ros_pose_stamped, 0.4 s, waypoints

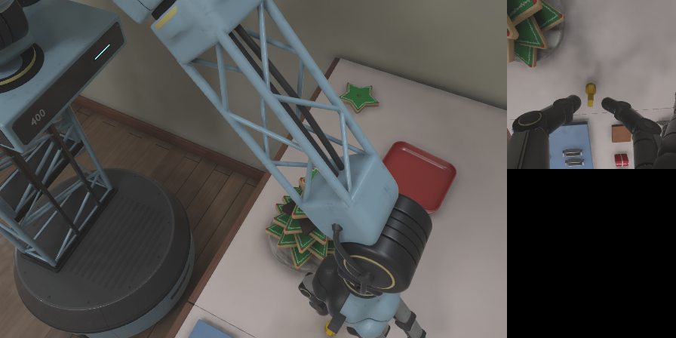R 800 -151 82, 0 0 -100, 98 -21 0, 32, tips 0 -29 176, 30 124 157, 0 27 178, -30 125 157. Camera 746 -380 759, -23 54 -81, 92 39 0
pose: {position: {x: 0.8003, y: -0.1514, z: 0.0817}, orientation: {x: 0.779, y: 0.627, z: 0.000, w: 0.003}}
gripper: {position: 0.0322}
thumb: {thumb_x: 0.0000, thumb_y: -0.0289, thumb_z: 0.1761}
index: {index_x: 0.0303, index_y: 0.1242, index_z: 0.1571}
middle: {middle_x: 0.0000, middle_y: 0.0266, middle_z: 0.1783}
ring: {ring_x: -0.0303, ring_y: 0.1247, ring_z: 0.1569}

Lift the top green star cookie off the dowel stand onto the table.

pose: {position: {x: 0.7918, y: -0.1393, z: 0.2238}, orientation: {x: 0.748, y: 0.664, z: -0.003, w: 0.000}}
gripper: {position: 0.0380}
thumb: {thumb_x: 0.0000, thumb_y: -0.0322, thumb_z: 0.1762}
index: {index_x: 0.0303, index_y: 0.1245, index_z: 0.1568}
middle: {middle_x: 0.0000, middle_y: 0.0302, middle_z: 0.1784}
ring: {ring_x: -0.0303, ring_y: 0.1245, ring_z: 0.1571}
